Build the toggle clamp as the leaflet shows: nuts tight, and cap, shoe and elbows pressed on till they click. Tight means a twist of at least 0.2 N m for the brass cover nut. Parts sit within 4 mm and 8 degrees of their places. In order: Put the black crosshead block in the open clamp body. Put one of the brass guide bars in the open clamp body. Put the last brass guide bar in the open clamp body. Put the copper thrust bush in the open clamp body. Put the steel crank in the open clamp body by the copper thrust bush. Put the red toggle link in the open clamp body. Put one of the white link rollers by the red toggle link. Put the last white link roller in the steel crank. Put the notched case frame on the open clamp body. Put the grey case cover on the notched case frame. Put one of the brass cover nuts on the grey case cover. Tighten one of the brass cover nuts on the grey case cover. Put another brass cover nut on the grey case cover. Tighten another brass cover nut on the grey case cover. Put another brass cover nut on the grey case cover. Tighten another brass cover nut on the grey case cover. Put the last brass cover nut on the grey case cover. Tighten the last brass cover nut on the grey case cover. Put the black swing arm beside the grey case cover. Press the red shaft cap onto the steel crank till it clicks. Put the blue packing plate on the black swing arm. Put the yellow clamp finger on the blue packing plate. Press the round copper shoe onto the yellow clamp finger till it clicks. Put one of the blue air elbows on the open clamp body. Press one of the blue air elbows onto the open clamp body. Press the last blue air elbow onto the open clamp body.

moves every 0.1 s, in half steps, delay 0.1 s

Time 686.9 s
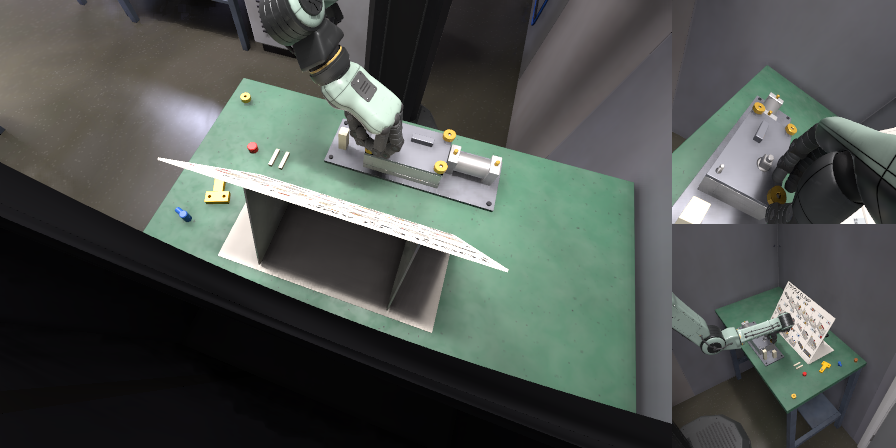C566 R517625349503600499589497454024t519535649i530578650m508577650r486548580e524560433

R501500498503464500500
R501498498500466500500
R500498500500478500500
hold
hold
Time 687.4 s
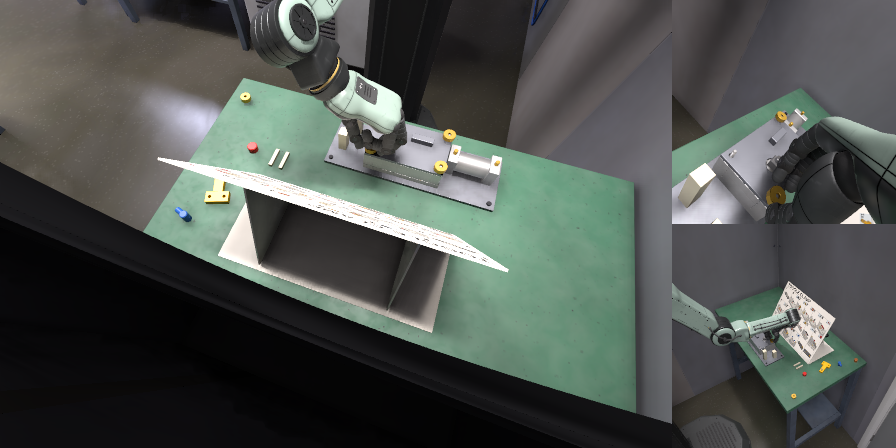C566 R516625348503600500599497486024t519535649i530578650m508577650r486548580e520554423

hold
hold
R500500500500484500500
R500500500500468500500
R500500497500462500500
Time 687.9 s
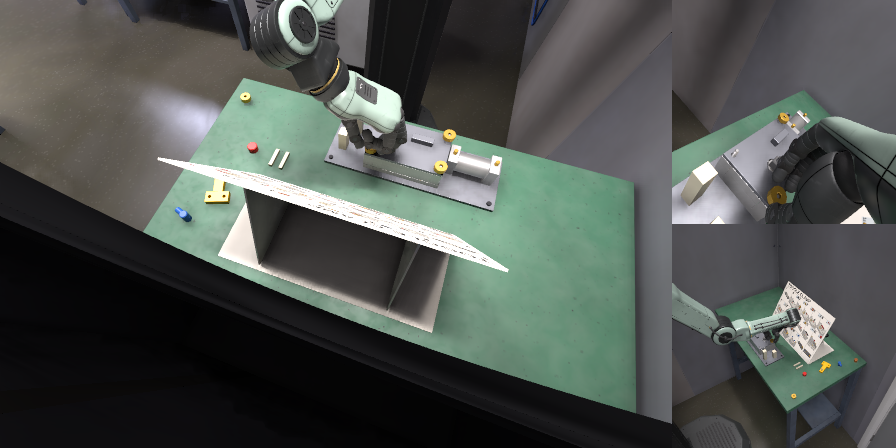C566 R516625349503600500600497493024t519535649i530578650m508577650r486548580e520553422

R500500497500462500500
R500500500500464500500
R500500500502464501500
R501502498502462501500
R501504498500462500500
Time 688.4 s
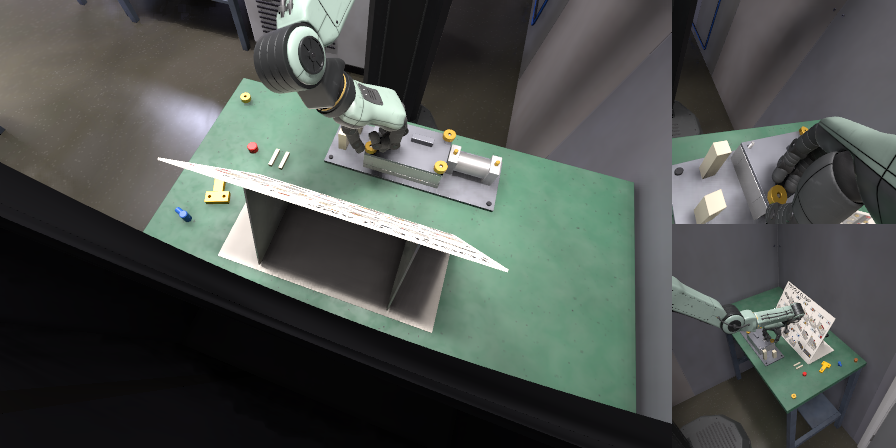C566 R516626348503600501597497525024t519535649i530578650m508577650r486548580e518544410

R501506498500464500500
R501504498500466500500
R502502501502480501500
R502500501502494501500m501502501
hold
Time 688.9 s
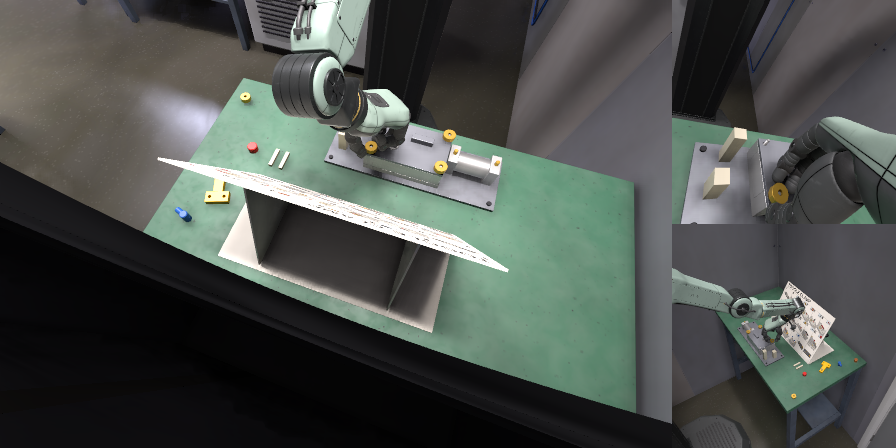C566 R516627347503600502583497556023t519535649i530578650m508576649r486548580e518533398

Rm501503501
Rt500502500i500498500m500500501
R499502502t500505500i500495500m500496500
R499504502t500505500m500495500
Rt500500499i500495500m500498500
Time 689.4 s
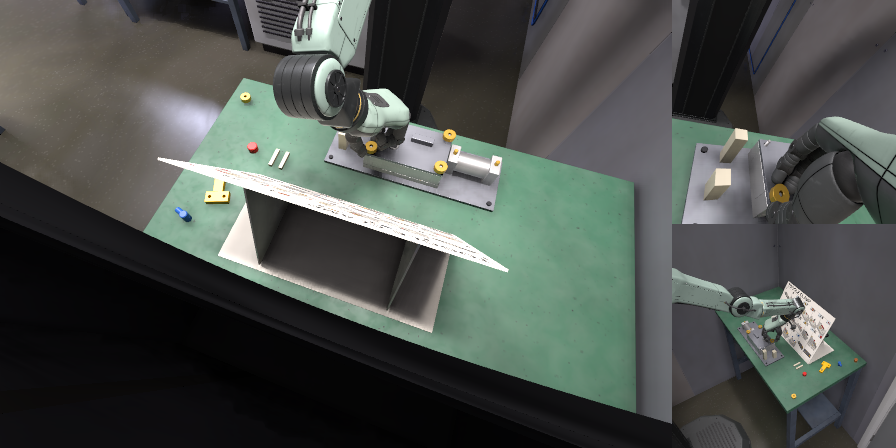C566 R516627348502600503582496557020t519536649i531576650m508575650r486548580e518532397

Rt500502500i500499500
Rt501511498i499496499m499495498r500500499
Rt502520494i499493497m499491496r500500496
Rt503525492i498489496m499488495
Rt502519494i499491497m500490496r500500496
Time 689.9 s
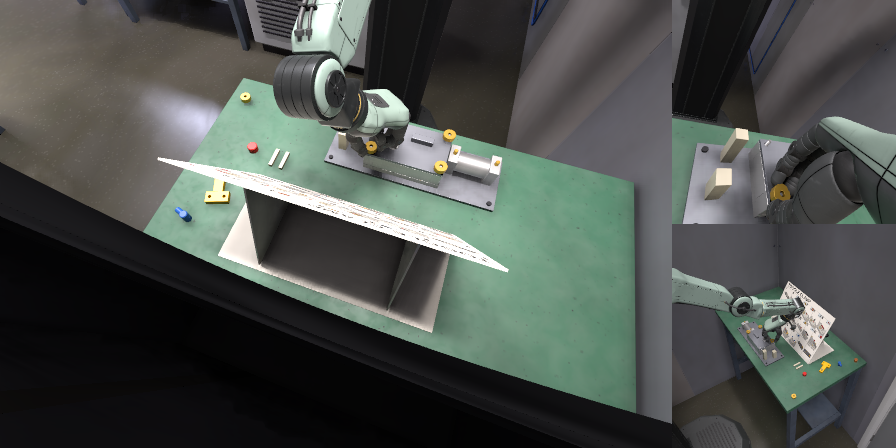C566 R516627348502600503582497557016t520539649i531573650m508574650r486549577e518532397

R502500501t501515495i499493497m500492496r500500497
Rr500500497
Rt501516495i499493498r500501497
hold
Rm499492497r500501497
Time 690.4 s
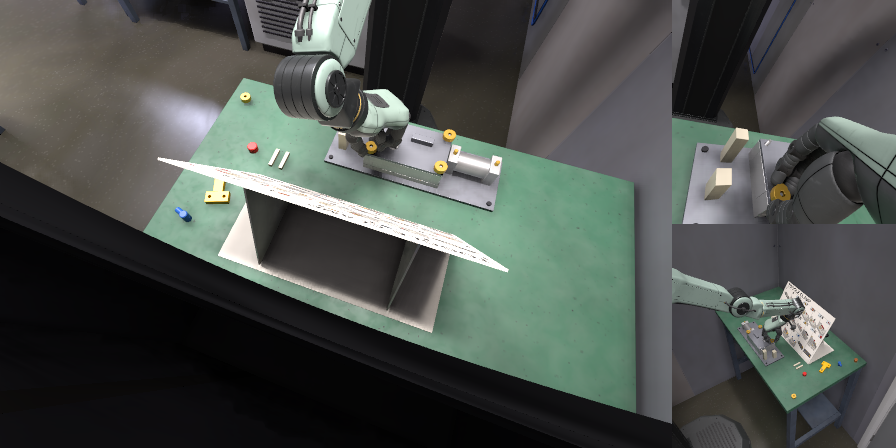C566 R516627348502600503582497557016t520538649i531572649m508573649r486549572e518532398

hold
Rr500501497
hold
hold
Rm500492497r500501499
R500500500500502500500
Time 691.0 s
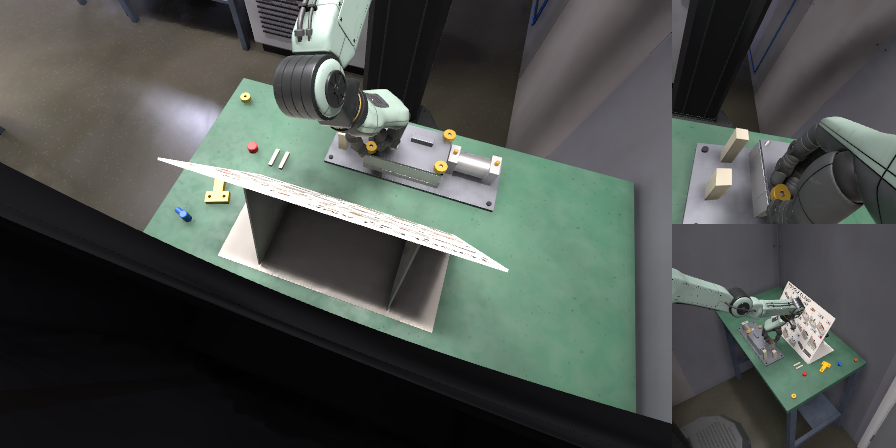C566 R516627348502600503582497557016t520538649i531572650m508573650r486551568e518532398

R500500500500514500500
R500500500500526500500
R502500501498532499500t501517495
R500500500498536499500t501516496
R500500500500536500500t502518494i498493497m500491496
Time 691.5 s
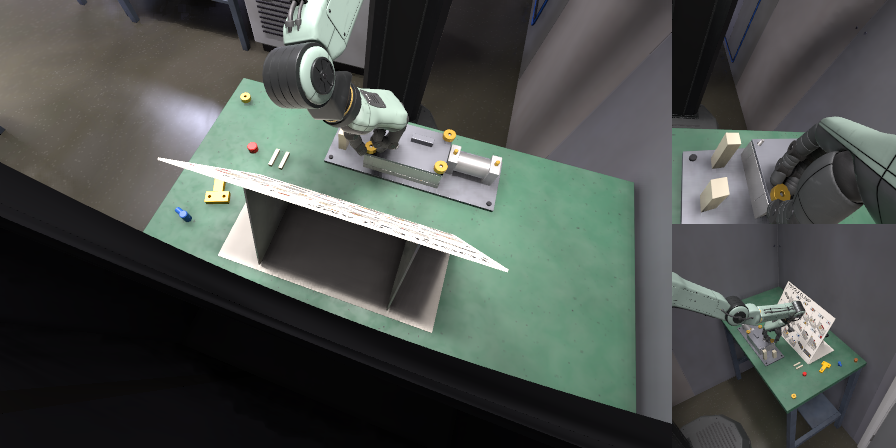C566 R516627348503600502592496539016t519538648i531572650m508574650r486551567e518539404

R500500500500534500500t502517495i498493498
R500500500500534500500t502516495i498494498
R500500500500534500500
R500500500499534502500
R500500500497534500500
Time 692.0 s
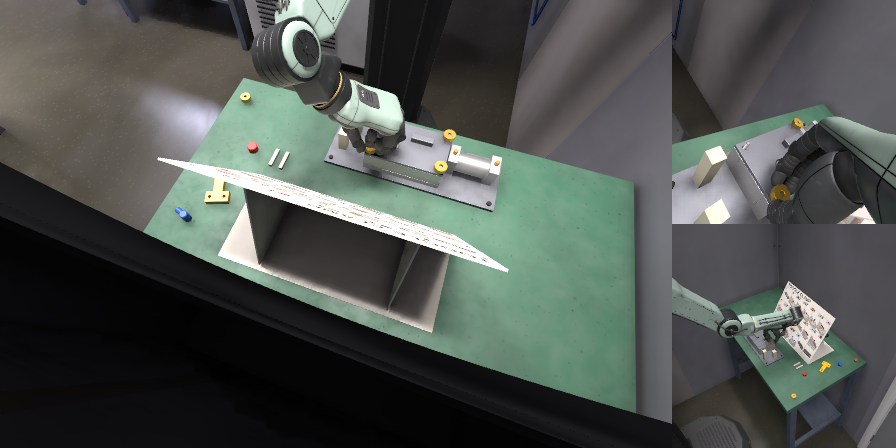C566 R516627349503600502600497506016t519539649i530572650m509574650r486551567e518549415

R500500500498534499500
R500500500500536500500
R499500502500536500500
R499500502500534500500
R500500500500534500500t501517495i499493497
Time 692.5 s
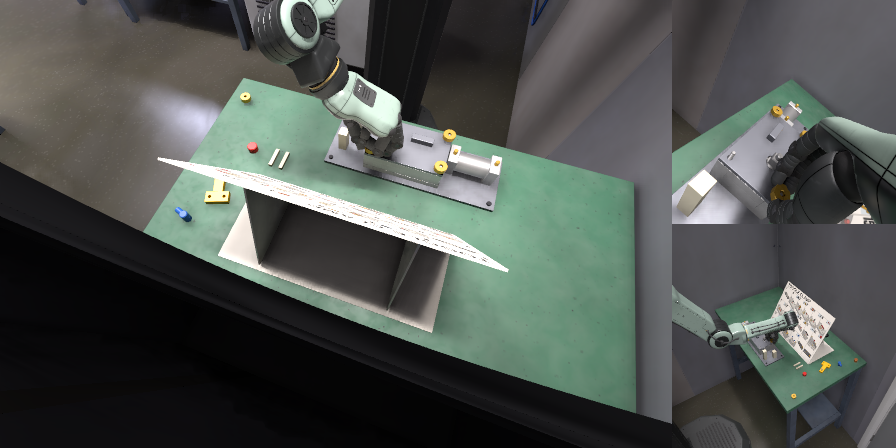C566 R516627349503600500596497472016t519539648i530572650m509574650r486551567e522557427

R500500500500534500500t501515496i499493498
R499500502497534500500
R499500502497534500500
R500500500500534500500t502516495m499490496
R498500499500534500500t502515495
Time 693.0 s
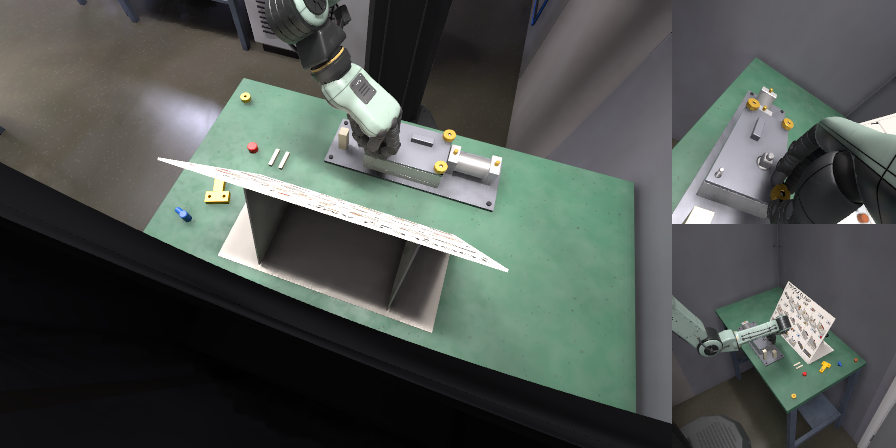C566 R517627349503600499582497442016t519539649i530572650m509574650r486551567e526562438

R499500502500534500500
R499500502500534500500t501516495
R500500500499534502500t502518494i499491497m499489495
R500500500499534502500t502520493i498490496m499488495
R499500502500534500500t502519494i498491497
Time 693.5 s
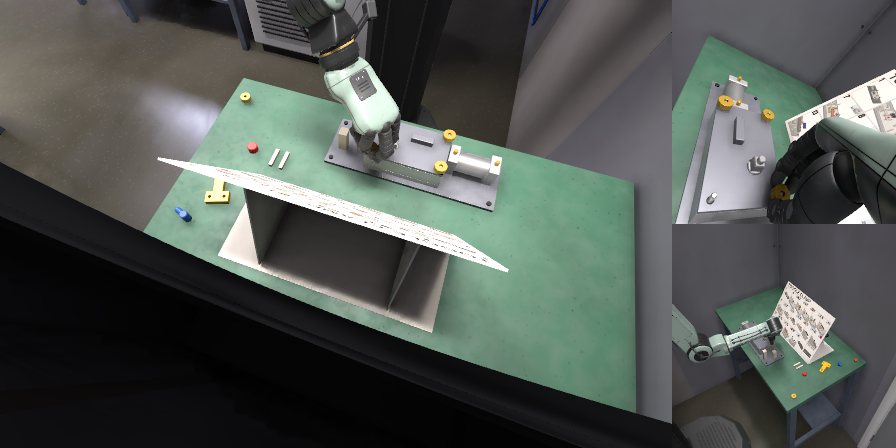C566 R517627349503600498561497421016t519539648i531572650m508574650r486551567e531566447

R497498500500532500500t501516495i499493498m499490496
R497498500499522502500t501518494i499492497m499489495
Rt502520494i498490497m499488495
Rt502521493m499487495
hold
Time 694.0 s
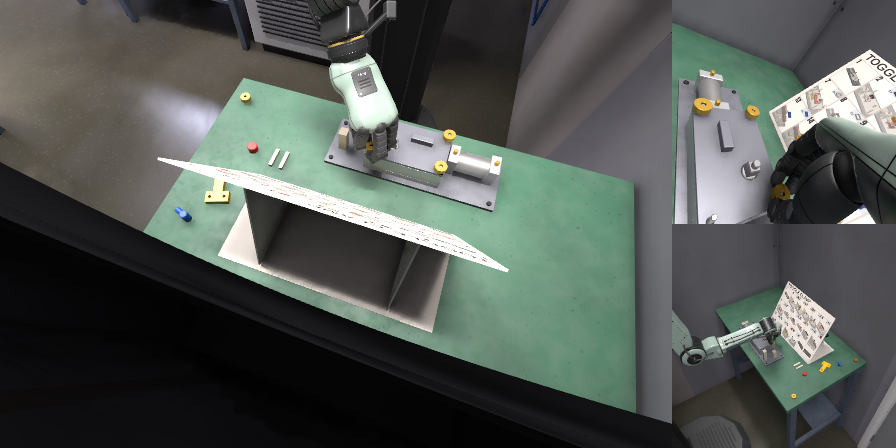C566 R518627349502600497541497409015t519540648i531572650m508574650r486551567e535568454

R498500499500500500500i498489496
R498500499500514500500
R497500500502528501500
R497500500502536501500
R500500500500536500500t502519493m500493497
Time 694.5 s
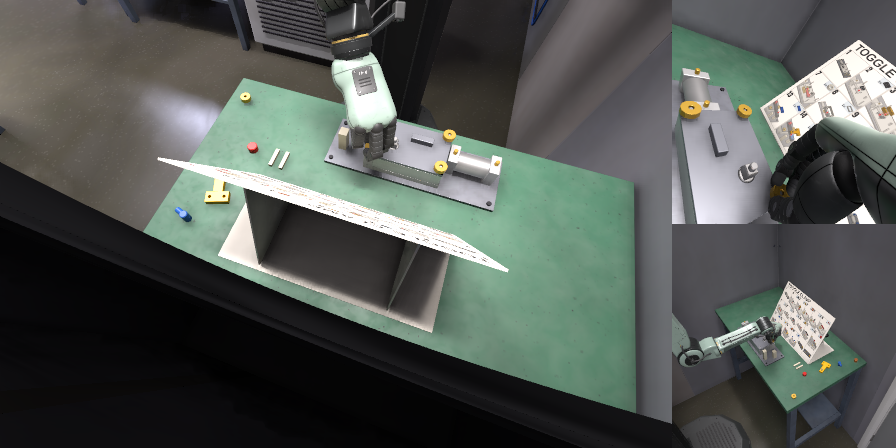C566 R517627349502600497531497405008t520543648i530570649m507570648r486551567e537569456

R500500500499536502500
R500500500499538502500t502513496i499494498m501496499
R498500499500538500500
R498500499500534500500t502512496
R500500500500522500500t503513496m500494498
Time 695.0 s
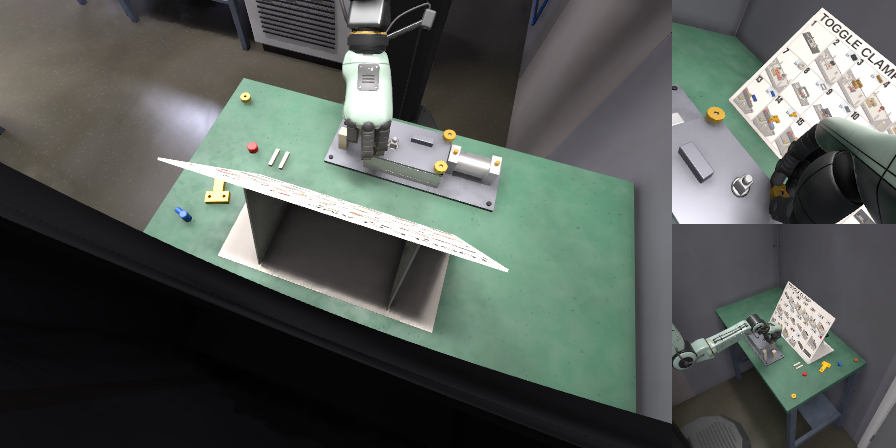C566 R518627349501600497495497400009t519543648i531570649m508570649r486551567e541570462

Rt503516495i498493498m499493497
Rt504513496i499494498m499494497
Rt504516495i499493498m499493497
R497500500500502500500t505519493i498491497m500492496
R498500499500516500500
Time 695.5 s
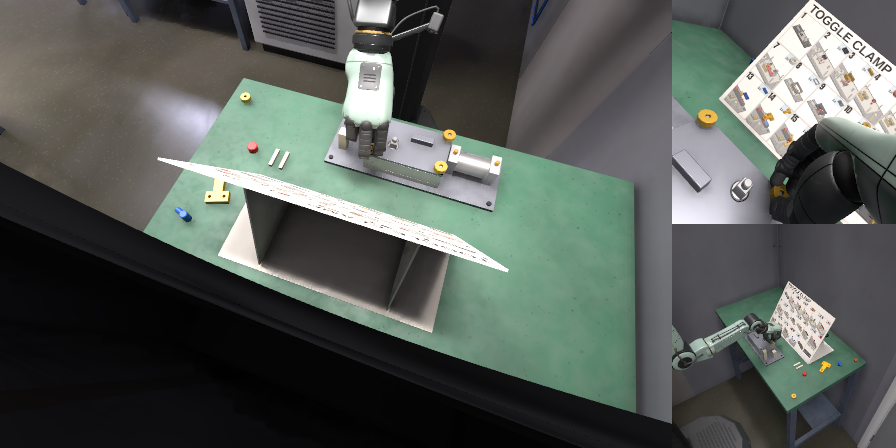C566 R518627349501600497485497401008t518543648i531570649m507570649r486551567e541570463

R500500500502530501500t504520493i498490496m500491496
R500500500502536501500
R500500500500536500500t504518494i498491497m500492497
R500500500500538500500t505513496i498494498m500494498
R499502502500538500500
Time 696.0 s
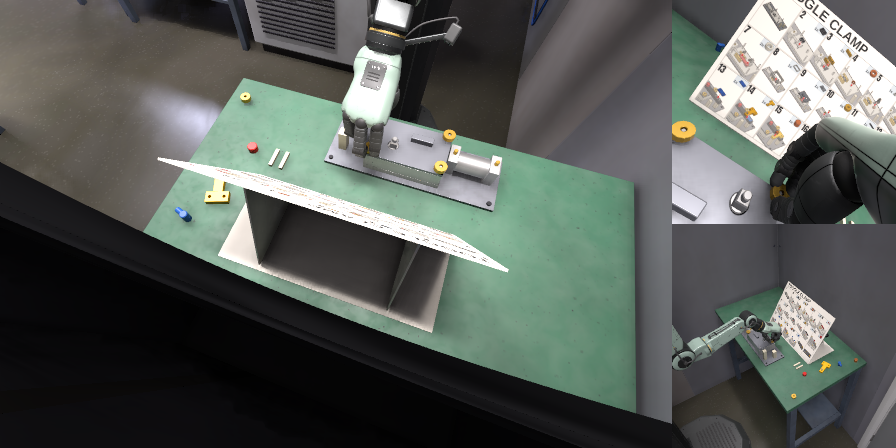C566 R518627349500600497458497409008t517543648i531569649m508570649r486551567e542570464

R499502502500538500500t506514496
R500502500502536501500t506515495i498493498m499493497
R497500500502522501500t507517494i498492497m499492496
R497500500500508500500t507520493i498491497m499491496
Rt508521493i498491497m500490496
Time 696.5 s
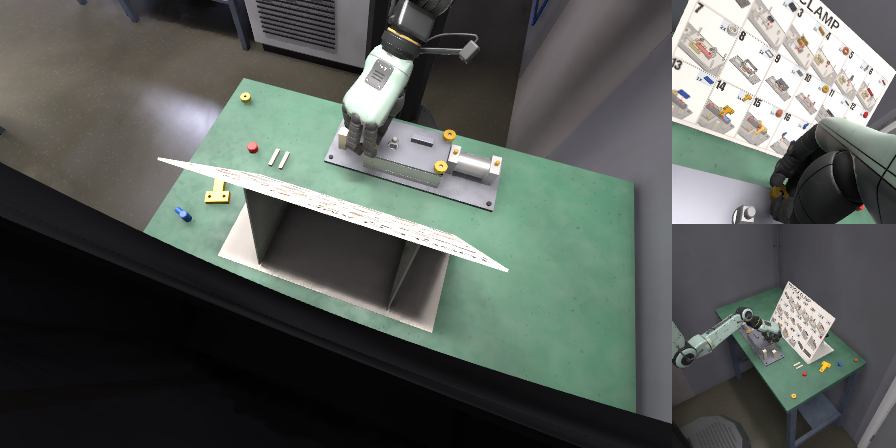C566 R519627348498600497435497424008t517543648i531569649m508570649r486551567e543570461

Rm500491496
R497500500502502501500
R497502500502514501500
R498502499500530500500
R497500500501538498500
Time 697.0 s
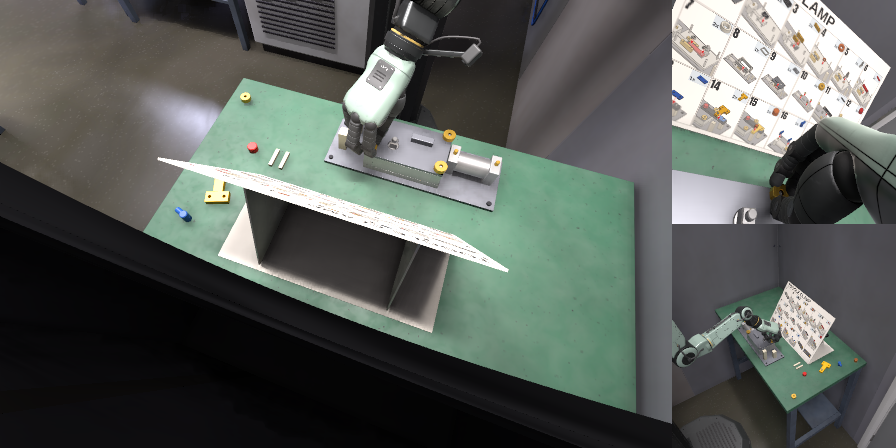C566 R519627348498600497429496430007t518543648i531569649m508570649r486551567e543569460

R497502500501538498500
R497502500500538500500t510520493m499490496
R499500502502538501500
R499502502503538500500
R497502500503536500500
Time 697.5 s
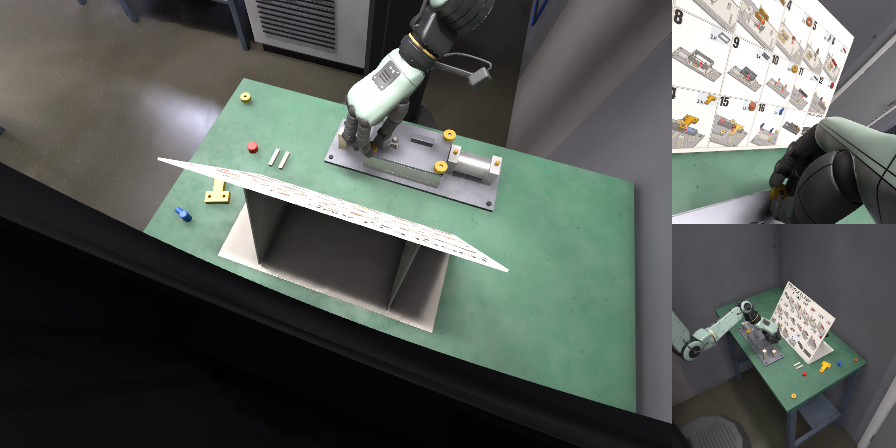C566 R519627348497600497409496460008t517543648i531568649m508571650r486551567e544568453

R498502503501524498500t512521492
R498502503500510500500
hold
hold
R498502503503516500500t513525490i497490496m500487494
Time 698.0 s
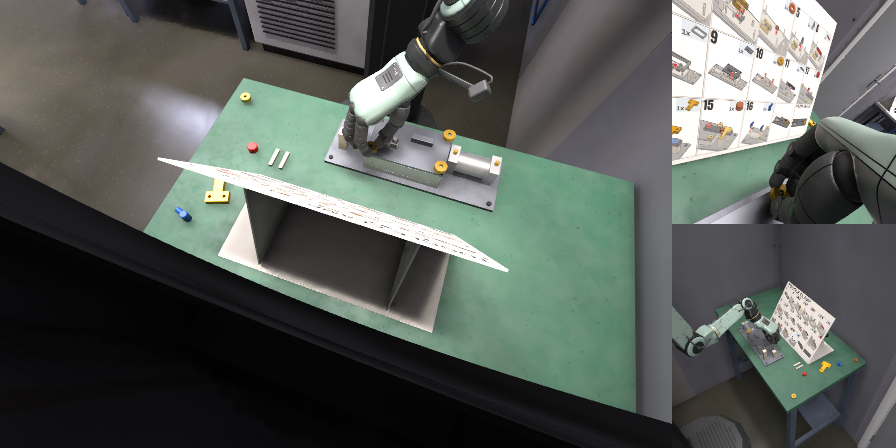C566 R519627347497600498404496472008t517543648i531568649m507571650r486551567e545567448

R498502503501528498500t514530488i497488495m499485493
R498502503501532498500t514531487i496487495
R498500503501532498500m499484492
R498500503503532500500i496487494
R498500503503530500500t507529488i497487495m501485493
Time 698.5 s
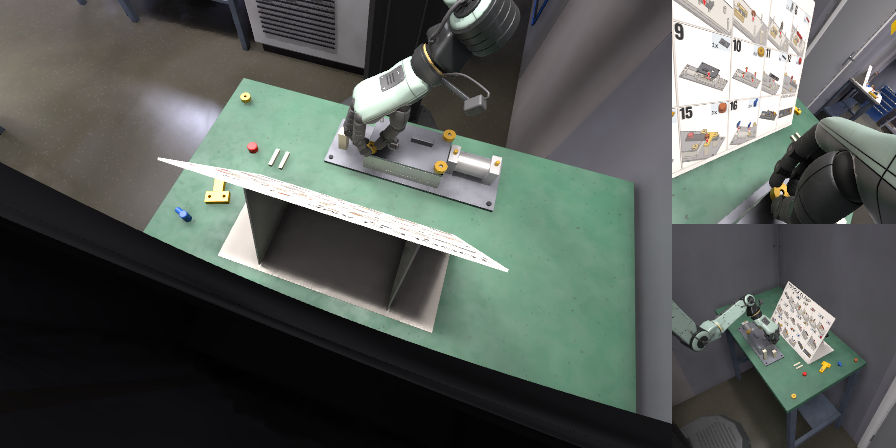C566 R519627347497600498400497496007t516544648i531568649m506570650r486551567e546565441

R496500505501520498500
R496500505
hold
hold
Rt505515495i498495498m500492497
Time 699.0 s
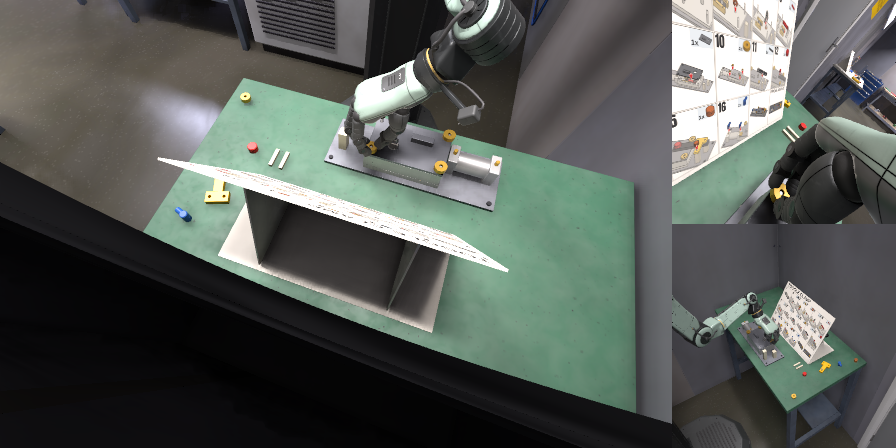C566 R519627347497600499400497507005t513545647i532567649m508571650r486551567e546563436

Rt500499500i500499500m500499500
Ri500501500m500501500
hold
Rt501500500i499502500
Rm500501500
Rt501496499i499503499m500505499r500500501
Rt504494500i499506499m500506500r500498506
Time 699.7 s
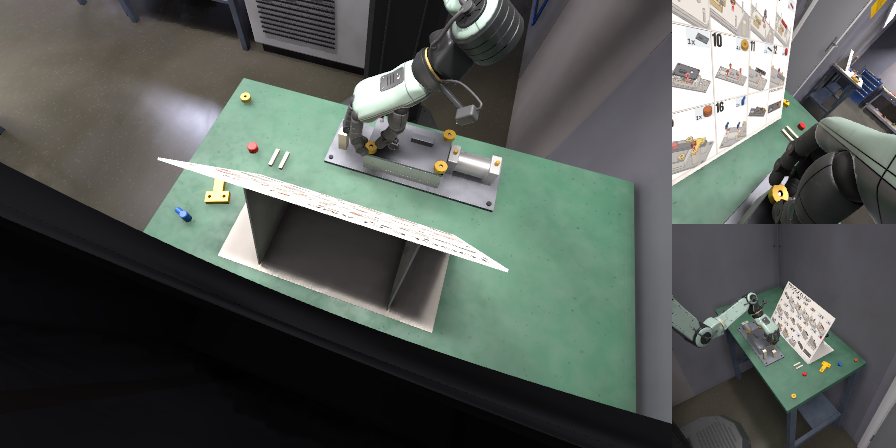C566 R518627347497600499400497508012t513541648i533571650m508572650r486551567e546563436

Rt505493501i499507500m500504500r500497508
Rt504497501i498506500r500497508
Ri499501501r500499506
Rt501501500m501500500
Rr500501502
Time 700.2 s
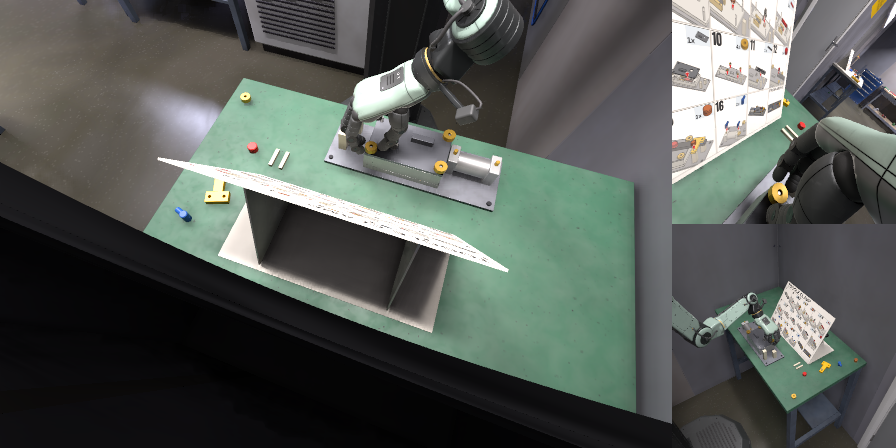C566 R518627348497600499400497508025t518535648i531579649m508578650r486548577e546563436

Rt501500500
Rr500500501
Rt501502500i500497500m500497500
R500500497t500504500i500495500m500495500
R498500496i500495500m500495500
Rt500498500i500494500m500495500
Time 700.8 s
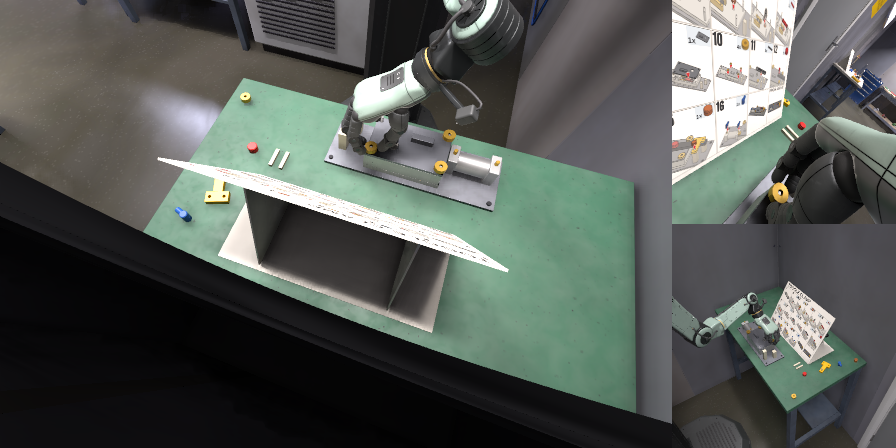C566 R518627347497600499400497508020t519536648i531575650m508575650r486548580e546563436

Ri500494500m499500500
Rt501506499i499497499m499497499
Rt502519495i498492497m499492496r500500497
Rt503529490i497488494m500487493r500500496
Rt502522493i498489496m500489495
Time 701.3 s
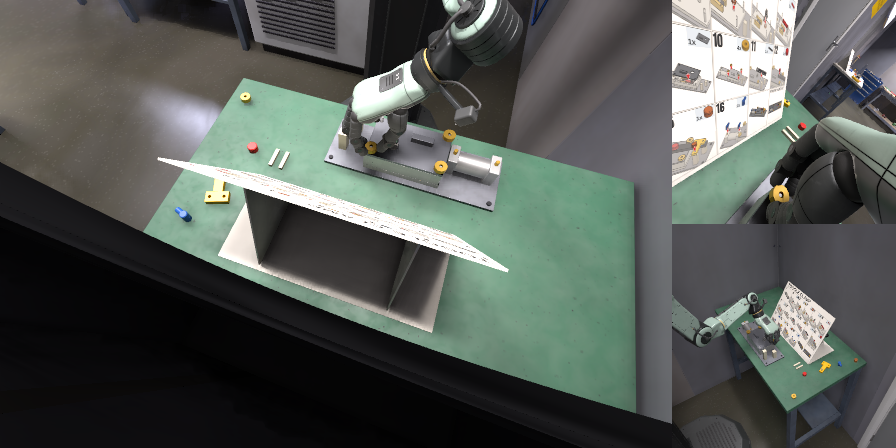C566 R518627347497600499400497508015t519538648i531571650m508572650r486548579e546563435

Rr500500497
Rt502522492i498489496m499490496r500500497
Rt502526490i498488495m499489495r500500497
Rt503529488i498486494m499488494r500501497
Rt502522492i499489496m500492496r500501497
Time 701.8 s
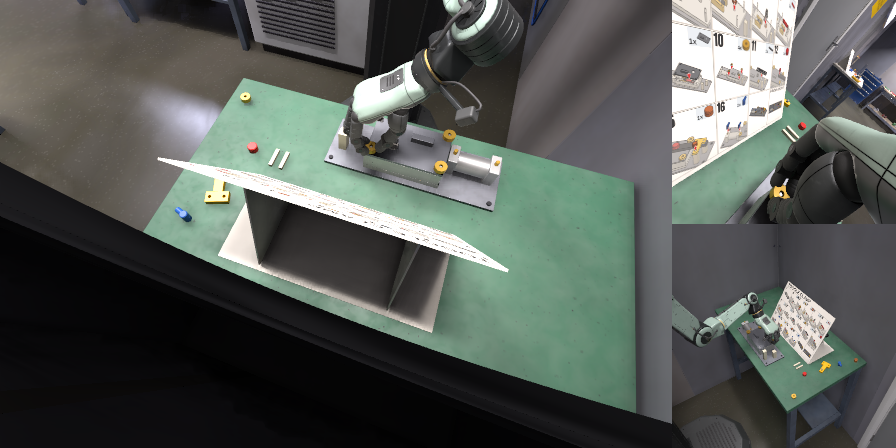C566 R518627347497600499400497508009t520541648i530569649m507569648r486548573e546563435

R499500502500508500500t502524491i498489496m500491496r500501497
R498498499500524500500t502527489i497487495m500490495r500501497
R498500499502532501500t502528488m500489495
R498500499502536501500t503529488i497485494m500487494r500501498
R497498500500528500500m499487495r500502499
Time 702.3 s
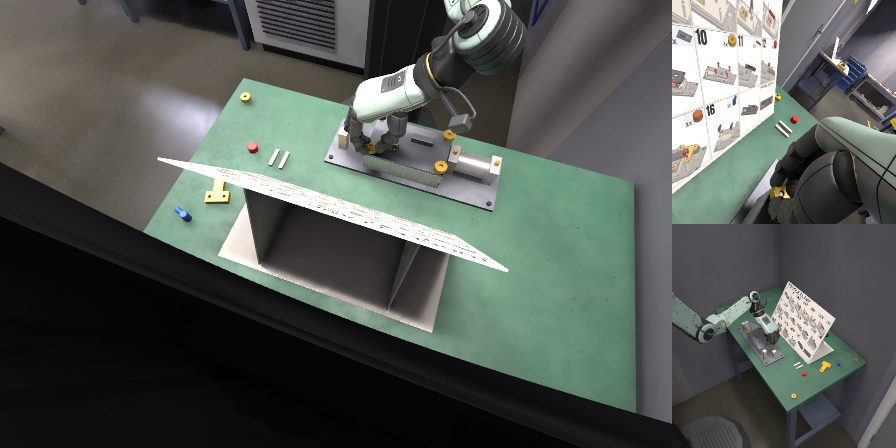C566 R518627347497600500403497523008t518542647i530568649m508569648r486550568e546561430

Rt506529489m499486494
R499500502500504500500
Rt508530488i498488495
hold
R499500502501508498500
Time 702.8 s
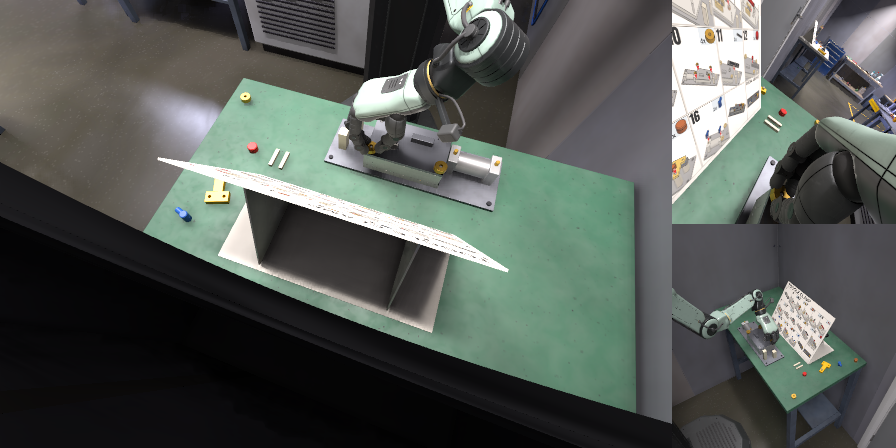C566 R518627347496600500406497535008t516542648i530567649m508569649r486552567e546559425

R499500502501522498500
R497500500500532500500t509530488
R497500500500536500500
R499498502500530500500
Rt513530488m498484492
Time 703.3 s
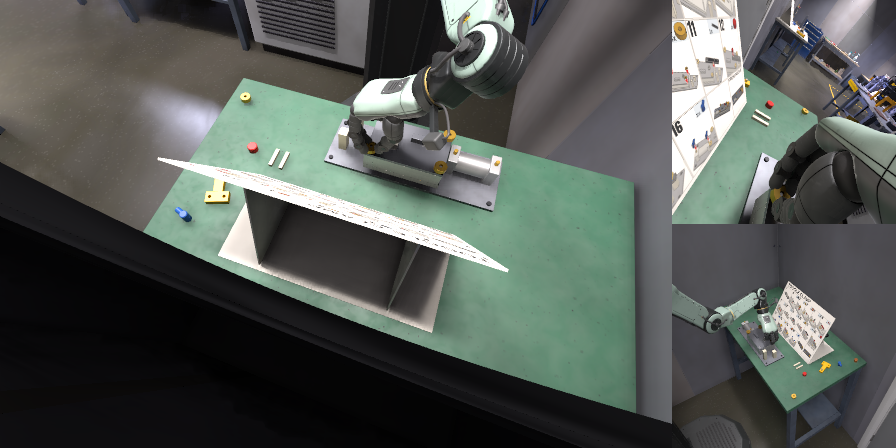C566 R518627346497600501414497551007t515542647i531566648m509570649r486552567e545555418

hold
hold
Rt508515495i498495498m500491496
Rt500499500i500499500m501500500
Ri500501500m501501500
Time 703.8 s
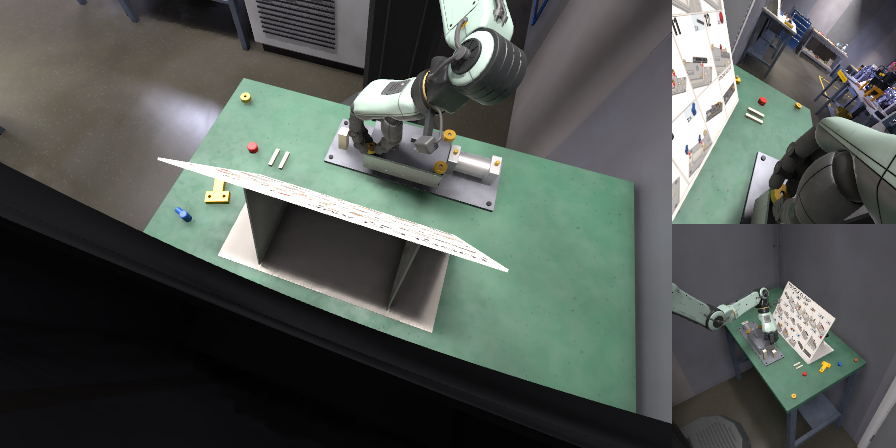C566 R518627346497600501419497559007t514543647i531566648m508570649r486552567e545553416

hold
Rt501501500i500501500m500501500
Rt501500500i500501500m500501500
Rt501496500i500505500m500505500r500500501
Rt504493500i500510500m500507500r500498505
Rt506493501i500511501m500505500r500499506
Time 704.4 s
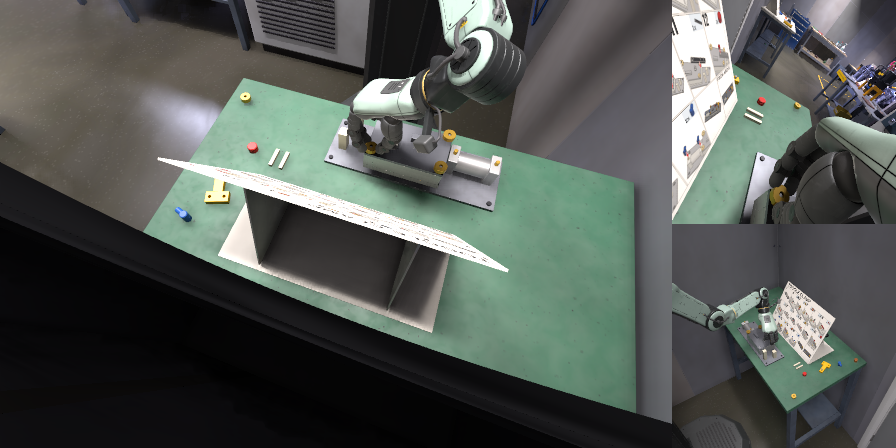C566 R517627347497600501419497559014t513539648i532569649m509574650r486552568e545553416

Rt505497501i499507501r500499506
Ri499502501r500499506
Rr500498505
Rr500498504
Ri500499500
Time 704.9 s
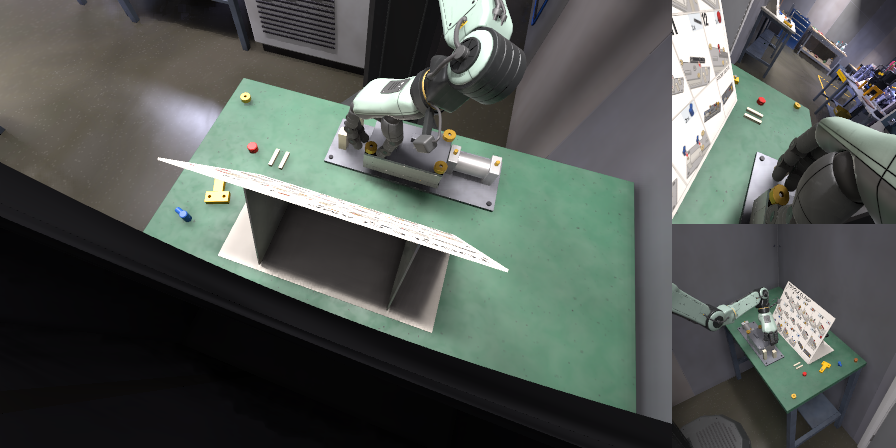C566 R517627347497600501419497559027t519533649i531580650m509579650r486550577e545553416

R500500500
R500498500t500498500i500502500m500503500
R500494500
R500486500
R497476500
R492474504500494500500
